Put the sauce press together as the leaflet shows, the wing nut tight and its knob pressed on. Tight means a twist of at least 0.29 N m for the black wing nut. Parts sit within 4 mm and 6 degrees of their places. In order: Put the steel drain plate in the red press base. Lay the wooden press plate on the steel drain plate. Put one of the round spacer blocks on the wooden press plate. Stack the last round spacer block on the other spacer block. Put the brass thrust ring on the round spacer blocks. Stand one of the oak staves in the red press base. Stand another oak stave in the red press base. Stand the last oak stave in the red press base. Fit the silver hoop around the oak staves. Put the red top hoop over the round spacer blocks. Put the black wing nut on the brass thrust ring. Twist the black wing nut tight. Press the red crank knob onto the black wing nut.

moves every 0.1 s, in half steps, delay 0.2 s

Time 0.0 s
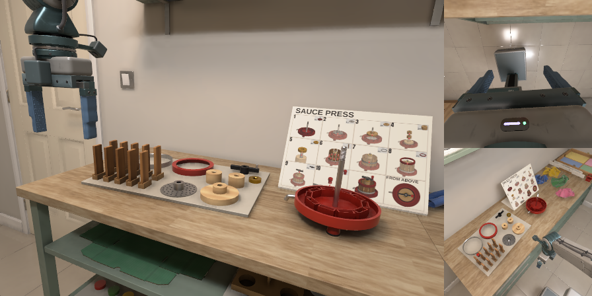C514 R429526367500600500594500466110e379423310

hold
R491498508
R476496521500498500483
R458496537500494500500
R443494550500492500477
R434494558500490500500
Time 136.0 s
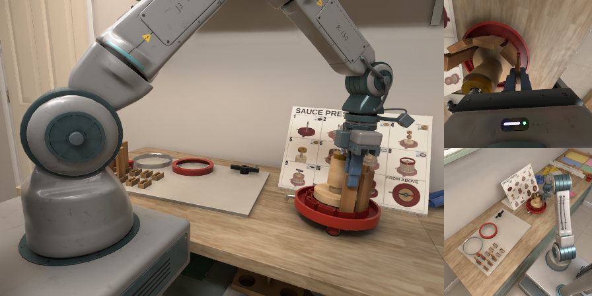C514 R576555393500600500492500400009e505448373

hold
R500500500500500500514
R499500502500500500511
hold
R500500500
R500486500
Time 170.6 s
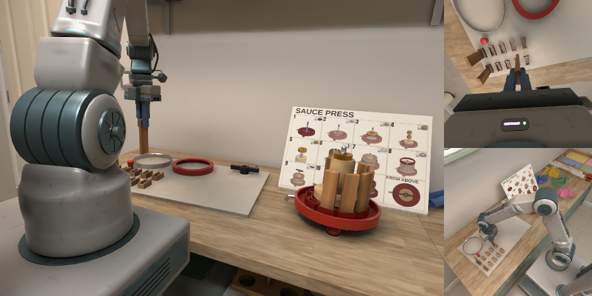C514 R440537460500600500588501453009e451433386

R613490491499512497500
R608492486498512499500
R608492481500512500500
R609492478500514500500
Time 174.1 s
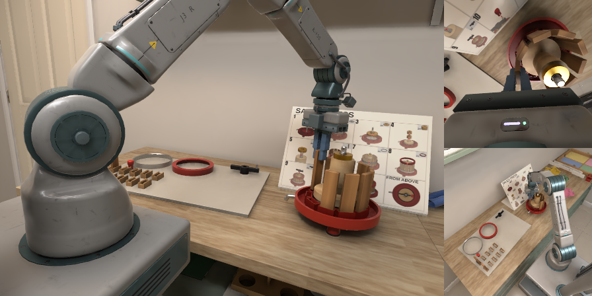C514 R568549425500600500552500415009e503450381

R500512500
R500508500
R500508500
R500508500
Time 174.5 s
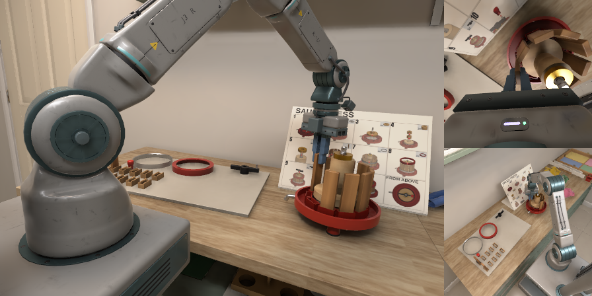C514 R568552425500600500552500415009e503451382

R500510500
R500510500
R500510500
R500510500
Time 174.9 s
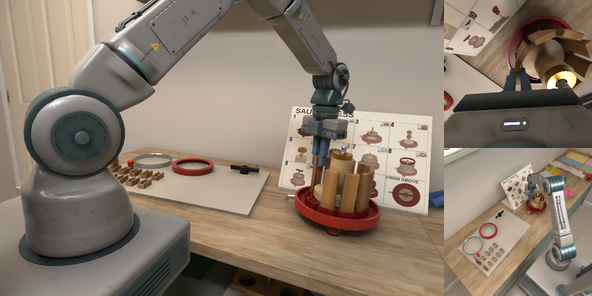C514 R568554425500600500552500415009e504452382

R500508500
hold
hold
R500500500
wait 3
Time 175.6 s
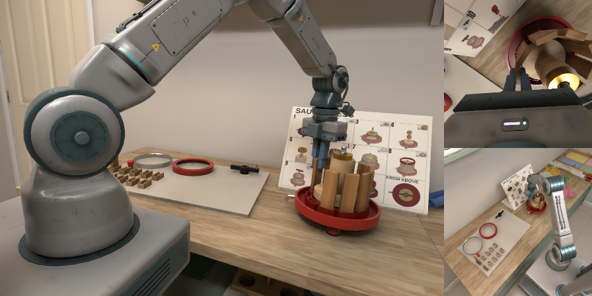C514 R568555425500600500552500415009e504453382

R500500500500500500514
R500500500500500500511
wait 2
R500492500
R503470499
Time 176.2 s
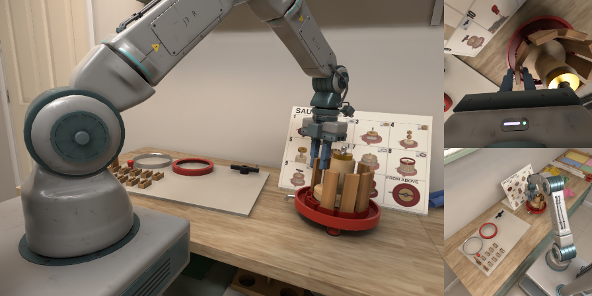C514 R568555425500600500552500415020e504453382

R500448500
R491438503500498500500
R475436511500494500500
R451440519500492500500
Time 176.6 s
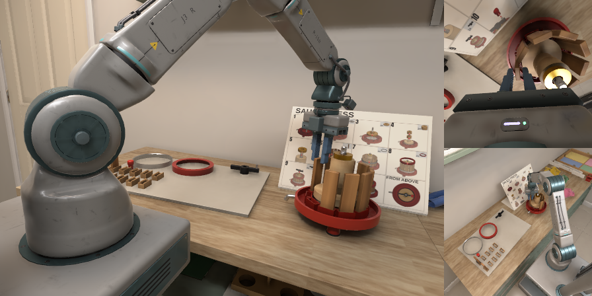C514 R568549425500600500552500415020e503450381

R428448524500490500500
R411458527500488500500
R401468530499488502504
R399476536499488502500
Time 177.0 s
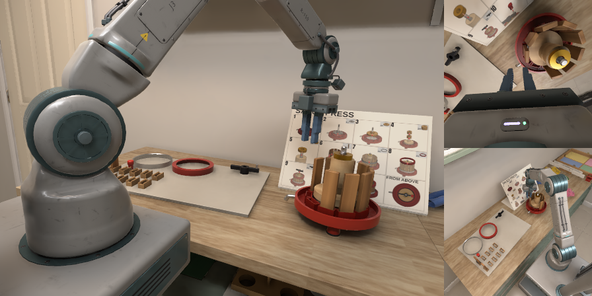C514 R558537428501600501557500418020e494443379

R400484540498488499500
R397490541500488500500
R397494543500488500500
R399494542499488502500
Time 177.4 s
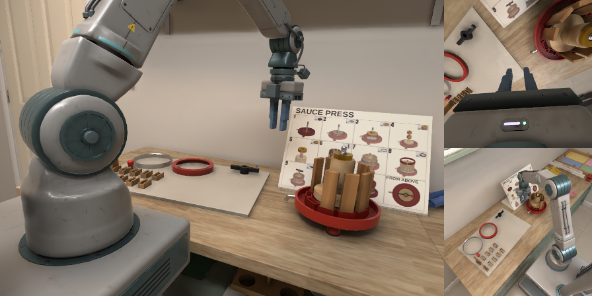C514 R537531436501600500564500423024e482436377

R399496542499488502500
R400498540500488500500
R398500540500488500504
R394500538500488500500
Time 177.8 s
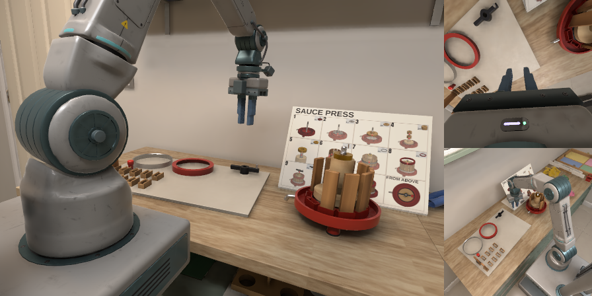C514 R515530445500600500571500429024e473433378

R394500538500488500500
R395498536499488502500
R395500536499488502500
R390504537502488501500
